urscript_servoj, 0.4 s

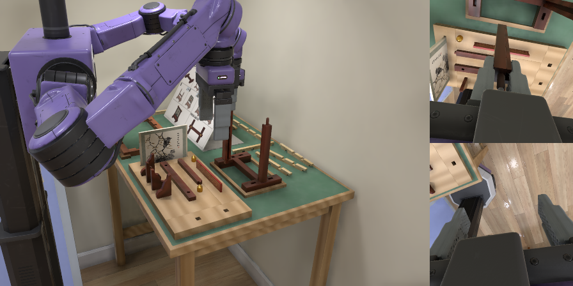R joints 171 90 41 122 -2 -158 106, 349 -383 363, 0 0 -100, 0 -100 0, 94. L joints 108 18 76 83 -41 -101 104, 526 29 244, 0 0 -100, 19 -98 0, 21. Torso joints 845. Base. Camera 141 -1060 653, 27 86 -43, 96 -29 3
servoj([2.9790, 1.5685, 0.7225, 2.1311, -0.0396, -2.7656, 1.8445]) # right
rq_move(0) # right
servoj([1.8824, 0.3215, 1.3276, 1.4498, -0.7083, -1.7690, 1.8149]) # left
rq_move(197) # left
set_torso([0.845])
set_base([0.000, 0.000, 0.0000])

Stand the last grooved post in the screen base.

servoj([2.9791, 1.5694, 0.7227, 2.1309, -0.0367, -2.7696, 1.8476]) # right
servoj([1.8256, 0.4346, 1.3092, 1.3395, -0.7571, -1.7819, 1.6080]) # left
rq_move(255) # left
set_base([0.000, 0.000, 0.0003])
